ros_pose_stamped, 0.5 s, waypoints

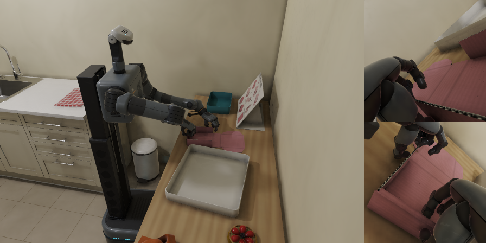R 410 101 879, -4 0 -100, 100 -6 -4, 1, tips 17 31 108, 24 51 109, 6 45 64, -14 43 57. L 568 175 879, 34 -29 -90, -68 58 -44, 28, tips 17 -16 108, 27 -77 109, 6 -44 74, -13 -40 67. Base. Camera 550 -1271 1851, -11 84 -53, 99 12 -3
right_pose: {position: {x: 0.4105, y: 0.1007, z: 0.8792}, orientation: {x: -0.729, y: -0.684, z: 0.014, w: 0.015}}
right_gripper: {position: 0.0012}
right_thumb: {thumb_x: 0.0169, thumb_y: 0.0306, thumb_z: 0.1078}
right_index: {index_x: 0.0243, index_y: 0.0513, index_z: 0.1087}
right_middle: {middle_x: 0.0056, middle_y: 0.0454, middle_z: 0.0637}
right_ring: {ring_x: -0.0136, ring_y: 0.0430, ring_z: 0.0565}
left_pose: {position: {x: 0.5685, y: 0.1754, z: 0.8786}, orientation: {x: -0.406, y: 0.885, z: -0.206, w: 0.097}}
left_gripper: {position: 0.0281}
left_thumb: {thumb_x: 0.0167, thumb_y: -0.0155, thumb_z: 0.1076}
left_index: {index_x: 0.0267, index_y: -0.0767, index_z: 0.1092}
left_middle: {middle_x: 0.0056, middle_y: -0.0436, middle_z: 0.0744}
left_ring: {ring_x: -0.0131, ring_y: -0.0399, ring_z: 0.0668}
base: {forward: 0.0000, left: 0.0000, turn_left: 0.000}

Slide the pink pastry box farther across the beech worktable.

right_pose: {position: {x: 0.4106, y: 0.1018, z: 0.8777}, orientation: {x: -0.727, y: -0.686, z: 0.016, w: 0.017}}
right_gripper: {position: 0.0000}
right_thumb: {thumb_x: 0.0208, thumb_y: 0.0503, thumb_z: 0.0975}
right_index: {index_x: 0.0233, index_y: 0.0330, index_z: 0.0943}
right_middle: {middle_x: 0.0056, middle_y: 0.0454, middle_z: 0.0636}
right_ring: {ring_x: -0.0135, ring_y: 0.0431, ring_z: 0.0565}
left_pose: {position: {x: 0.5702, y: 0.1689, z: 0.8773}, orientation: {x: -0.393, y: 0.891, z: -0.207, w: 0.092}}
left_gripper: {position: 0.0284}
left_thumb: {thumb_x: 0.0182, thumb_y: -0.0163, thumb_z: 0.1076}
left_index: {index_x: 0.0265, index_y: -0.0770, index_z: 0.1088}
left_middle: {middle_x: 0.0056, middle_y: -0.0438, middle_z: 0.0752}
left_ring: {ring_x: -0.0131, ring_y: -0.0403, ring_z: 0.0668}
